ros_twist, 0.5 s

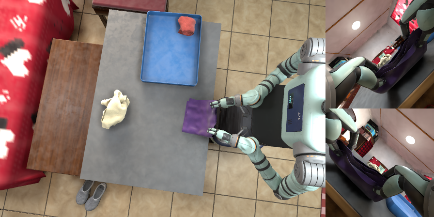R 369 -11 871, 56 16 -82, 81 10 57, 1, tips 14 33 103, 18 46 105, 4 46 105. L 370 119 869, 56 -16 -81, -81 10 -58, 1, tips 13 -34 103, 17 -47 104, 4 -48 105. Base. Camera 616 173 2034, 2 -12 -99, -99 -13 0

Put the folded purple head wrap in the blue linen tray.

right_twist: {linear: {x: 0.063, y: -0.009, z: 0.111}, angular: {x: -0.02, y: 0.21, z: -0.02}}
right_gripper: {position: 0.000}
right_thumb: {thumb_x: 0.000, thumb_y: 0.000, thumb_z: 0.000}
right_index: {index_x: 0.000, index_y: 0.000, index_z: 0.000}
right_middle: {middle_x: 0.000, middle_y: 0.000, middle_z: 0.000}
left_twist: {linear: {x: 0.064, y: -0.005, z: 0.111}, angular: {x: 0.03, y: 0.24, z: 0.00}}
left_gripper: {position: 0.000}
left_thumb: {thumb_x: 0.000, thumb_y: 0.000, thumb_z: 0.000}
left_index: {index_x: 0.000, index_y: 0.000, index_z: 0.000}
left_middle: {middle_x: 0.000, middle_y: 0.000, middle_z: 0.000}
cmd_vel: {linear: {x: 0.000, y: 0.000}, angular: {z: 0.000}}
